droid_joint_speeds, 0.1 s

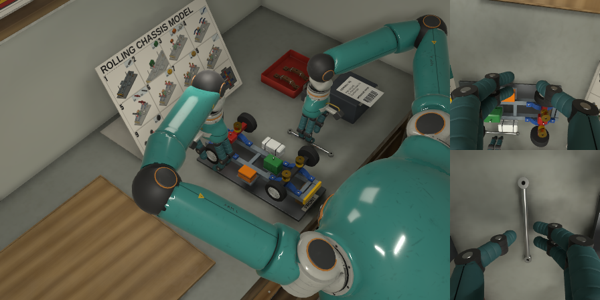R joints 102 85 -72 129 97 -84 -25, 400 -235 47, 0 0 -100, -5 100 0, 22, tips 0 -20 145, 12 19 147, -12 19 147. L joints 137 61 -91 104 -63 86 74, 462 103 172, 0 0 -100, 100 8 0, 30, tips 0 24 145, 12 -22 146, -12 -23 147. Torso joints 405. Base. Camera -257 808 1315, 46 -49 -74, -73 -68 -1

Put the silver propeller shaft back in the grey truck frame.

[-0.06, -0.02, -0.03, 0.01, -0.08, 0.05, 0.01, 0.89, 0.000, 0.030, -0.020, 0.000, -0.030, -0.020, 0.000, -0.020, -0.020, 0.00, 0.00, 0.00, 0.00, 0.00, 0.00, 0.01, 0.77, 0.000, 0.000, 0.000, 0.000, 0.000, 0.000, 0.000, 0.000, 0.000, 0.000, 0.000, 0.000, 0.00]
